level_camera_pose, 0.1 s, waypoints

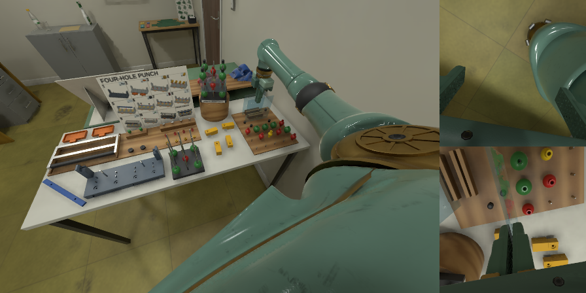R 187 430 643, 0 100 0, 31 0 -95, 3. L -293 669 -245, 0 100 0, 79 0 62, 110. Base. Head -38 51. Camera 1418, 0 78 63, 100 0 0
R547607411500600500531500405003 L427667189500600500579500562110 B500500500 E500500

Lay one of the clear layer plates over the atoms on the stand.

R547608411500600500532500405000 B493507500 E501500
